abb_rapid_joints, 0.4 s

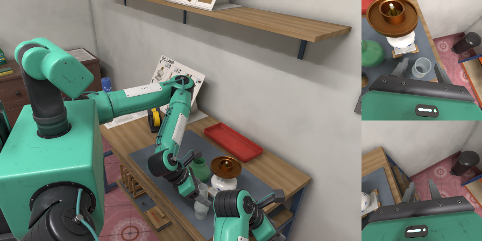R joints 47 45 -42 127 -146 93 52, 598 -222 168, 70 4 -71, 5 -100 0, 37. L joints 92 16 -104 131 45 -96 -66, 464 -3 119, 66 -3 -75, -5 -100 0, 72. Torso joints 580. Camera 220 -636 821, 21 83 -52, 97 -24 1
T_ROB_R: MoveAbsJ [46.6,44.6,-41.7,127.3,-145.6,92.6,51.7], vmax, fine, tool0;
T_ROB_R: g_MoveTo 37.1;
T_ROB_L: MoveAbsJ [92.5,15.7,-103.7,130.8,45.0,-96.0,-65.6], vmax, fine, tool0;
T_ROB_L: g_MoveTo 71.6;
Set_torso [579.7];

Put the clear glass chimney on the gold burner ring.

T_ROB_L: MoveAbsJ [92.1,15.8,-104.2,130.6,44.4,-95.7,-65.6], vmax, fine, tool0;
